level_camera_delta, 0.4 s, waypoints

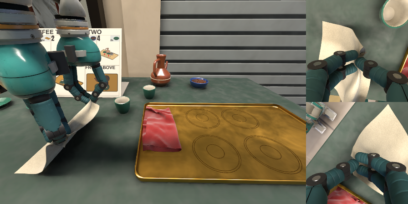R -165 158 163, -2 100 2, -69 -3 72, 0, tips 0 -6 143, 12 5 145, -12 6 145. L -169 159 303, -2 100 0, 100 2 7, 0, tips 0 6 143, 12 -7 145, -12 -6 145. Base. Head 0 30. Camera 261, 0 50 87, 100 0 0

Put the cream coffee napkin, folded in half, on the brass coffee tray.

R500477500t500505498i500497499m500497498 L502480501t500495498i500504499m500503499 E500500
